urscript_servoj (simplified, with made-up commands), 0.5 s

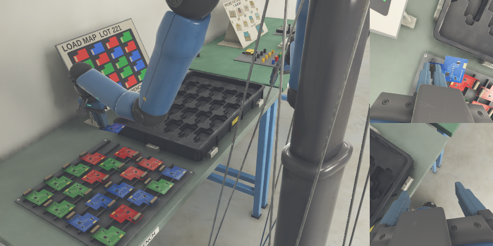R joints 51 -11 121 10 -86 -23, 341 -474 114, 39 -20 -90, -45 -89 0, 94. L joints 11 21 81 15 -96 -69, 585 253 95, 14 -23 -96, -87 -50 -1, 10. Torso joints 799. Base. Camera -479 665 729, 69 -51 -51, -62 -79 -4
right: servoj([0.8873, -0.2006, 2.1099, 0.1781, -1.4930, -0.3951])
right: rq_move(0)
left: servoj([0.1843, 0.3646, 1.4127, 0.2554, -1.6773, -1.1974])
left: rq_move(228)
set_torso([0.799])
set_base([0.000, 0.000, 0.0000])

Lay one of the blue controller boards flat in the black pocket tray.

right: servoj([0.8881, -0.2004, 2.1096, 0.1788, -1.4931, -0.3959])
left: servoj([0.0234, 0.3200, 1.4982, 0.2029, -1.5890, -0.6957])
left: rq_move(254)
set_base([0.000, 0.000, 0.0001])
